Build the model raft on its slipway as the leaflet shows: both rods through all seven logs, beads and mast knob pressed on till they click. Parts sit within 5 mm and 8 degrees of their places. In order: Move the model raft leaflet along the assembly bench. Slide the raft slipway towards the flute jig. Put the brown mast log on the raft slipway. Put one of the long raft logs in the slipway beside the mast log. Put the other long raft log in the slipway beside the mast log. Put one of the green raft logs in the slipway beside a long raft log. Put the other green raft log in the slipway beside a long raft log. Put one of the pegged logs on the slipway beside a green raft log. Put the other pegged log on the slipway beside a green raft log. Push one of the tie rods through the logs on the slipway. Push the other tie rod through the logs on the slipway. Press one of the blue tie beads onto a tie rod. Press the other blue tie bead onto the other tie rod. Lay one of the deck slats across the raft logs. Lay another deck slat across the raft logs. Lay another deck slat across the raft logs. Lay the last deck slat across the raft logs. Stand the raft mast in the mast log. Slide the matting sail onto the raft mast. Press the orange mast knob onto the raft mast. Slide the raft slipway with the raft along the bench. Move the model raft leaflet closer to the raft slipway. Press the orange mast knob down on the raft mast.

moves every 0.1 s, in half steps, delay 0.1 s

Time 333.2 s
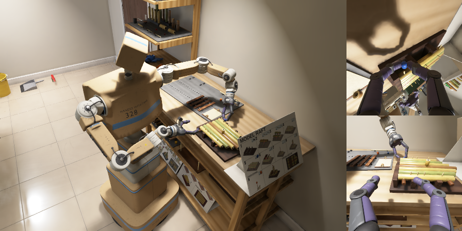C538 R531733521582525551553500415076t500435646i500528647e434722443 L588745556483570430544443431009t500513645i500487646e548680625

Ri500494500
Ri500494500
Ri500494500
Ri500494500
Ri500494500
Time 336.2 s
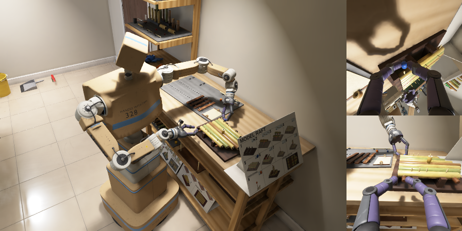C538 R533739522582524551553500415015t500478646i500510647e434724446 L588745557483570431544443431009t500513645i500487646e548680625

R508520507t500505500
R508508507t500505500
R506500506t500505500
Rt500505500
Rt500508497i500488495
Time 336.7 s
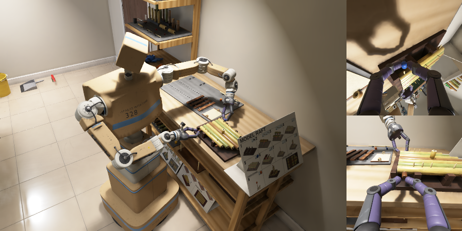C538 R536744524582524551553500415007t500486646i500510647e436726450 L588745557483570431544443431009t500513645i500487646e548680625

Rt500503500i500500499
Ri500502500
Rt500499501
hold
L494496498
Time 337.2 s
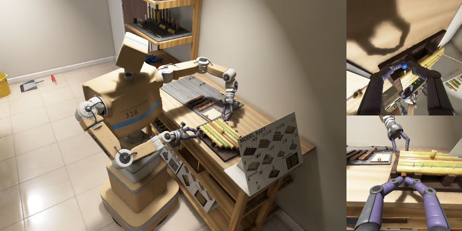C538 R536744524583524551553500415002t500490646i500509646e436726450 L588745556483570430544443431009t500513645i500487646e548680625

L490494497
L488492495500500498500
L486492495
L487492493502502498500
L487494493
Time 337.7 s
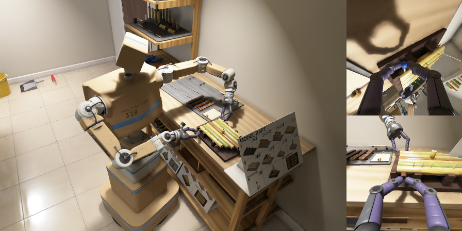C538 R536744524583524551553500415003t500490646i500509646e436726450 L586744556483570431544442431009t500513645i500487646e547680627

L489496493
L490496497
L490496497
L490496495
L490496495
